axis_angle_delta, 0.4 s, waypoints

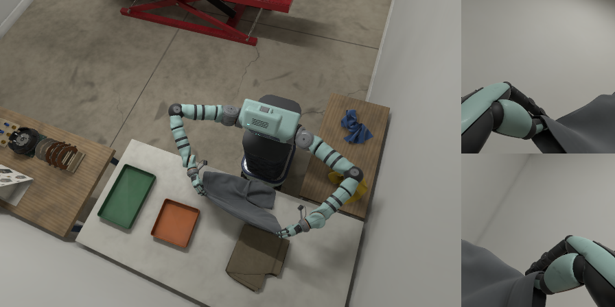R 606 -180 221, 46 70 -55, 62 18 76, 0, tips 13 35 104, 18 42 105, 3 38 105. L 660 248 226, 45 -70 -55, -62 19 -76, 0, tips 14 -38 104, 18 -42 105, 3 -36 104. Base. Camera 780 188 1580, -30 -22 -93, -37 92 -10

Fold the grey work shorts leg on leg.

right position: 3.0 0.5 -2.5; rotation: -0.05 0.85 -0.52 5.1; thumb: 0.4 3.3 -2.0; index: -0.3 -2.3 -1.4; middle: 0.1 -1.1 -0.8
left position: 3.5 0.6 -2.7; rotation: 0.07 0.84 0.54 4.7; thumb: 0.4 -3.1 -1.9; index: -0.2 2.2 -1.3; middle: 0.2 0.9 -0.6
base: 0.0 0.0 0.0
